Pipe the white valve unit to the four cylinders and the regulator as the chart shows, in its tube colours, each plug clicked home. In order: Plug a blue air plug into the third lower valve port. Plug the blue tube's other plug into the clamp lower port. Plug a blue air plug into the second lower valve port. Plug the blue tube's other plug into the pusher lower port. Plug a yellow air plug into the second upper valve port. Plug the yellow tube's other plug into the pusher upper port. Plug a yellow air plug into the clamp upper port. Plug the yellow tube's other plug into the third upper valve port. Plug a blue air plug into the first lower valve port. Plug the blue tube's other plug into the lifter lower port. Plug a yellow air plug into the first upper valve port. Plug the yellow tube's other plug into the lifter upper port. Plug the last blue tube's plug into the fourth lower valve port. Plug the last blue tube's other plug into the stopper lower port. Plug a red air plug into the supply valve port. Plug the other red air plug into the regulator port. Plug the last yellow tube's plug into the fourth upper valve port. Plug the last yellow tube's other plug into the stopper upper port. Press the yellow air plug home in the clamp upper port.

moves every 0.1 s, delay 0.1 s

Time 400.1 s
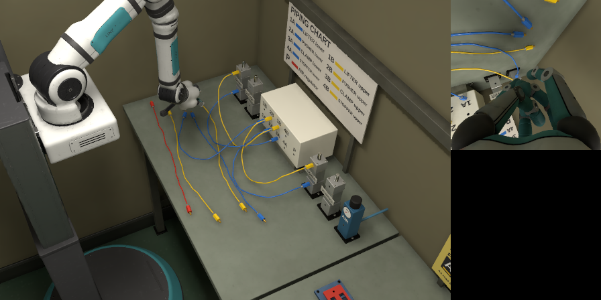C547 R467818612521570568521428567024t500532589i515496647m497489624r508486607l485495647e448673564

R478537508501491500500
R487534503
R494526500500499500500
R498514498
hold
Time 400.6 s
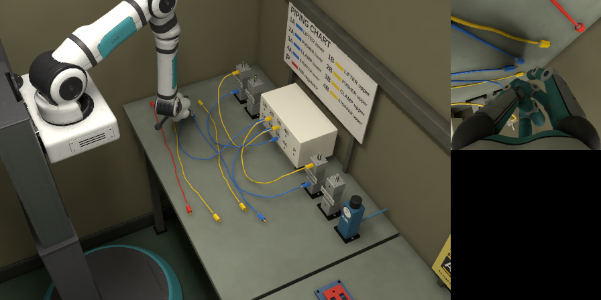C547 R457836617511569571511428568024t500532590i515496647m497489624r508486607l485495647e450690572

hold
hold
R502502506
R503506512
R503513513
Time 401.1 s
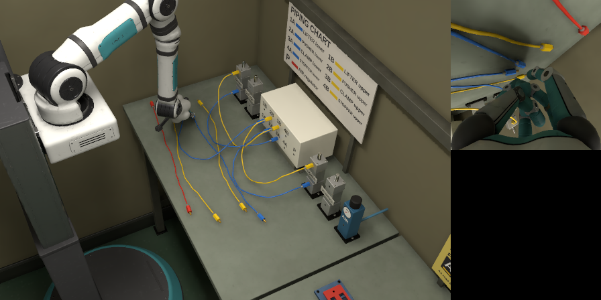C547 R457838618511569571512428568023t500532589i515496647m497489624r508486607l485495647e450692573

R502517510
R501516505
R501512500
R500506498
hold
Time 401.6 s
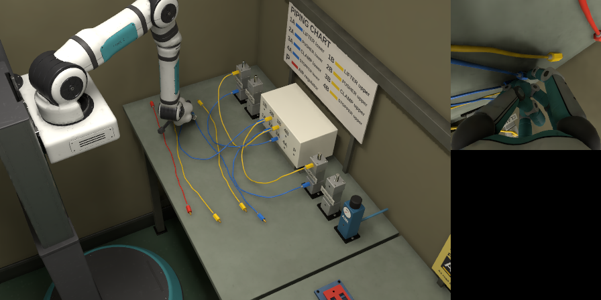C547 R458845622511569571512428569024t500532590i515496647m497489624r508486607l486496646e449700576

hold
hold
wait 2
Ri488504494l513504494
hold
Ri488503495l513504494
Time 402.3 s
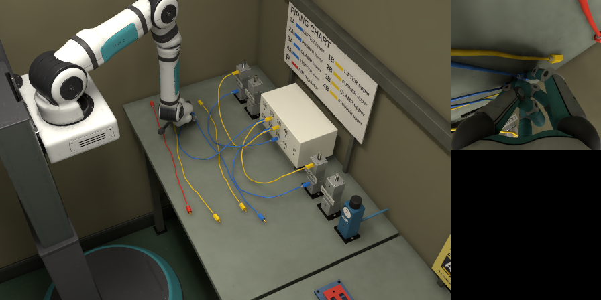C547 R458846622511570571512428569024t500532590i513496646m497489624r508486607l488496646e449700576

Ri487502494l514503492
Ri487501493l514503491
hold
Rl514502491
Rl514501491
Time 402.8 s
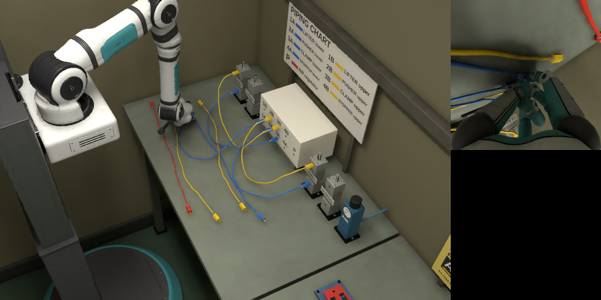C547 R458846622511570571512428569024t500532589i510499645m497489624r508486607l491499645e449700576

hold
hold
R501491499
R505482498500501500500
R512476496500505500500
R519475494499509500500
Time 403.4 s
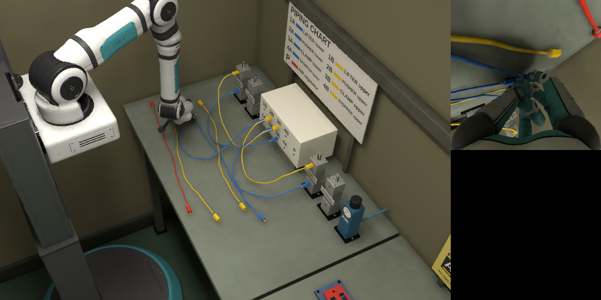C547 R459842622512570571512428569024t500532590i510499645m497489624r508486607l491499645e449697575

R523478494499513500500
R524482495499516500500
R524487495498518501500
R525489494498518501500
R526491494498518501500
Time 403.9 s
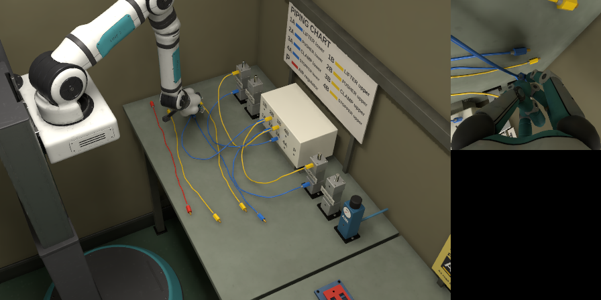C547 R472832619528571564529430565024t500532589i510499645m497489624r508486607l491499645e448686572

R527492495499518500500
R528493496499518500500
R527494496498518501500
R527494496498518501500
R528494497499518501500
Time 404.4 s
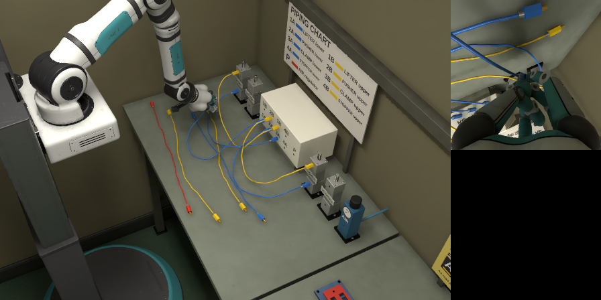C547 R487829617545574550550432554024t500532590i510499645m497489624r508486607l491499645e446682572

R528496498499518501500
R529497499499518501500
R531498501499515500500
R533499502499512500500
R529501503499507500500
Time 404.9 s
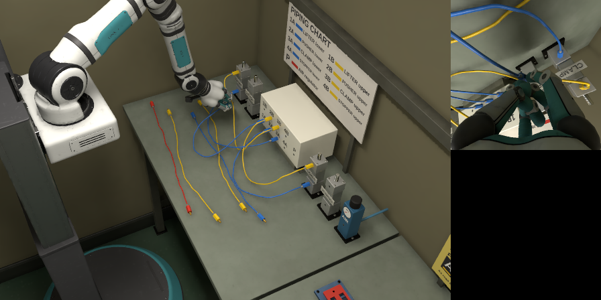C547 R503828617557575533566434537024t500532589i510499645m497489624r508486607l491499645e446683573

R522502504500503500500
R512501502
hold
hold
hold
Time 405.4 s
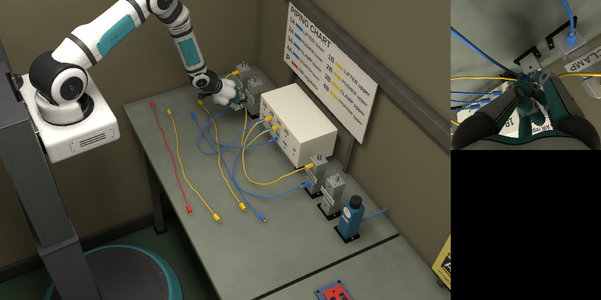C547 R513829618559576529568435533024t500532590i510499645m497489624r508486607l491499645e448687572

hold
R501505502499500501500
R502512505499499501500
R503516507500499501500
R504515506500499501500
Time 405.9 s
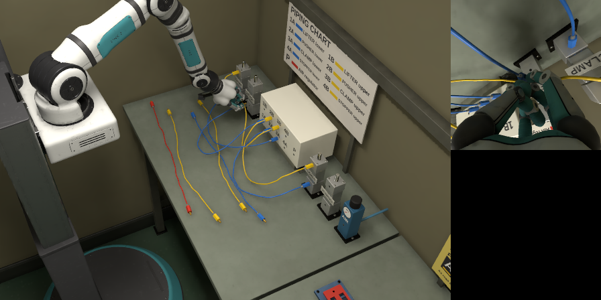C547 R513831620558576528568435534024t500532590i510499645m497489624r508486607l491499645e449689573

R506509505
R507504503
R506501502
R505500501
R505498501
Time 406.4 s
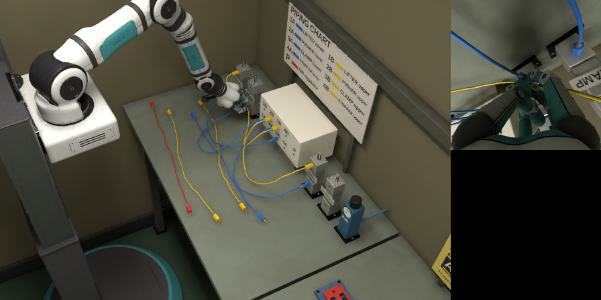C547 R516836623557577528569436535024t500532589i510499645m497489624r508486607l491499645e450695574

R505497501
R505497502
R506497502
hold
hold
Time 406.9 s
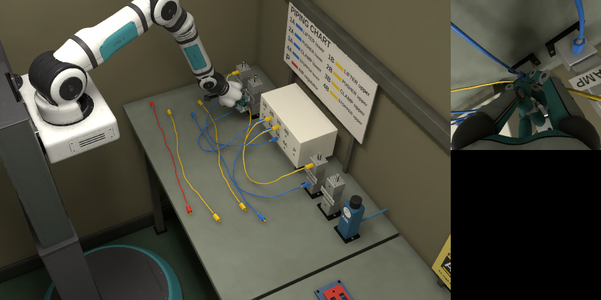C547 R518836624557577528569437535024t500532590i510497646m497489624r508486607l491496645e451696574

hold
Ri507498500l493498500
hold
Ri508498500l492498500
Ri506498501l493498501
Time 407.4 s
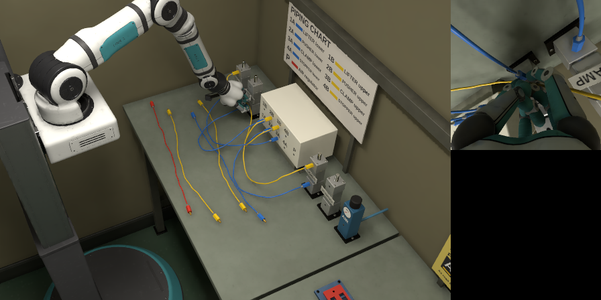C547 R519836624557577528569436535024t500532589i515495645m497489624r508486607l487494644e451696573

Ri501500501l497500502
Ri498500501l500501502
Ri497501501
hold
hold
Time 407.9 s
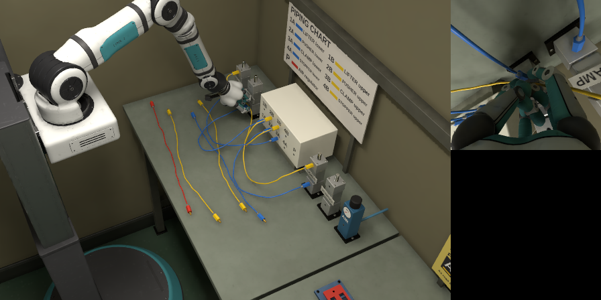C547 R519836624557577529569436534024t500532590i516495647m497489624r508486607l485494646e451696573

hold
R495499496500501499500
R489499494501501497500
R485499493502500496500
R485501492503500495500
R489504493503500496500
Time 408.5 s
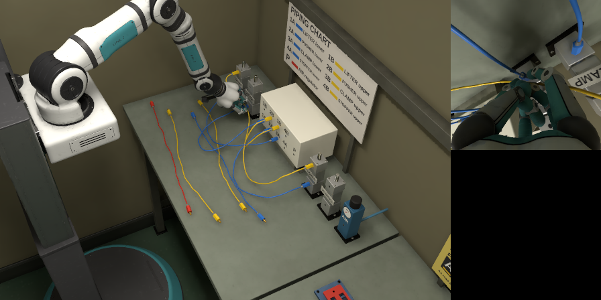C547 R515836622560575529567433533024t500532589i516495647m497489624r508486607l485494646e449695574

R493507495502500497500
R497505498
hold
hold
hold
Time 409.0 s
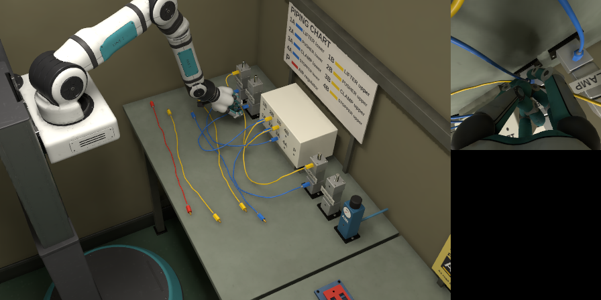C547 R512838621563571531564430531024t500532590i516495647m497489624r508486607l485494646e449698576

Ri492502499l507503499
hold
Ri493502499l507503499
Ri497501500l504501501
Rl502501501
hold
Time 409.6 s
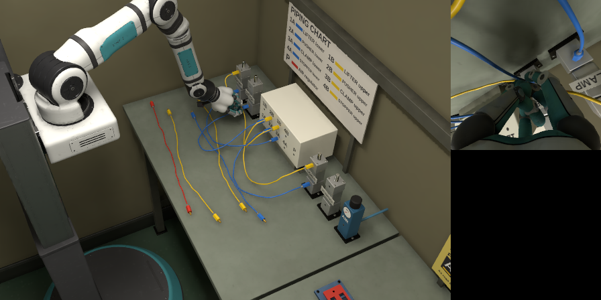C547 R512838621563571531564430531024t500532590i509497647m497489624r508486607l491497647e449698576

hold
hold
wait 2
R506498501
R510498503
R511498504
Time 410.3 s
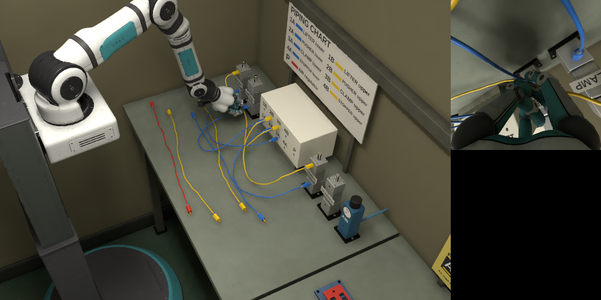C547 R513838621563571531564430531024t500532589i509496647m497489624r508486607l492494647e449698576

R510496504i497503499
R511495504i496507498l501507499
R512495504i496511498l503513497
R511495504501501498500i496514497l507515494
R509495503i496514496l509516492
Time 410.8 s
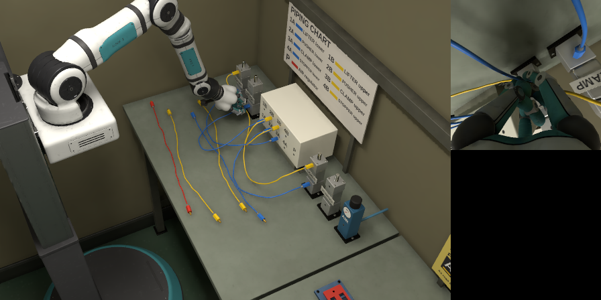C547 R515838622562572531565431532024t500532590i507494647m497489624r508486607l489493649e450698575

R510494504i496514495l511516491
R511493504l512516490
R507493502i497514495l512516490
R503495500
R503495501
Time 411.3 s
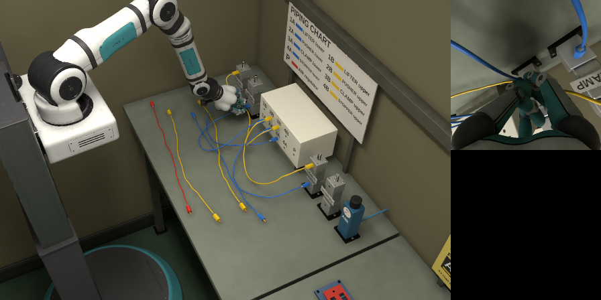C547 R515838622563572530565430532024t500532590i508497647m497489624r508486607l490497648e449698575

R504495501
hold
R505494502
Ri507498501l493498501
R505494502501500499500l493497501
Ri508498501l492498501
